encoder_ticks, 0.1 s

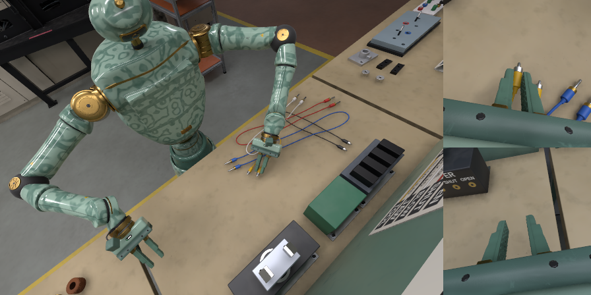R joints 46 74 -50 117 -155 54 33, 552 -358 952, 76 9 -64, 12 -99 0, 28. L joints 103 40 -135 100 3 6 -106, 519 115 854, 30 -69 -66, -92 -39 0, 12. Torso joints 307. Base. Camera 787 -143 1596, -52 24 -82, 62 77 -17
2574,2893,1478,3383,288,2658,2424,28,3219,2505,510,3182,2086,2120,846,12,307,0,0,2048

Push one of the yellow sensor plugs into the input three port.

2574,2892,1478,3383,288,2659,2424,28,3262,2509,502,3225,2146,2019,923,0,307,0,0,2048
